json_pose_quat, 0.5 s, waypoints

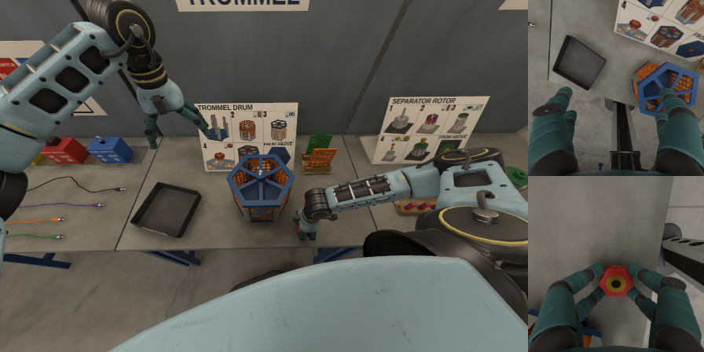R 268 -236 20, -1 0 -100, -95 31 1, 30, tips 19 -23 130, 19 23 131, -19 23 131, -19 -23 130. L 515 67 377, 0 0 -100, 0 -100 0, 112, tips 19 66 131, 19 -66 131, -19 -66 131, -19 66 131. Base. Camera 121 -24 693, 52 -18 -83, -33 -94 0
{"right": {"position": [0.268, -0.236, 0.020], "rotation": [0.003, 0.588, -0.809, -0.002], "gripper": 0.030, "thumb": [0.019, -0.023, 0.130], "index": [0.019, 0.023, 0.131], "middle": [-0.019, 0.023, 0.131], "ring": [-0.019, -0.023, 0.130]}, "left": {"position": [0.515, 0.067, 0.377], "rotation": [0.001, -1.000, 0.000, 0.001], "gripper": 0.112, "thumb": [0.019, 0.066, 0.131], "index": [0.019, -0.066, 0.131], "middle": [-0.019, -0.066, 0.131], "ring": [-0.019, 0.066, 0.131]}, "base": [0.000, 0.000, 0.000]}

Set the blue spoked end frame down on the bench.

{"right": {"position": [0.268, -0.235, 0.040], "rotation": [0.002, 0.590, -0.807, -0.001], "gripper": 0.045, "thumb": [0.019, -0.030, 0.131], "index": [0.019, 0.031, 0.131], "middle": [-0.019, 0.032, 0.131], "ring": [-0.019, -0.030, 0.131]}, "left": {"position": [0.515, 0.068, 0.377]}}
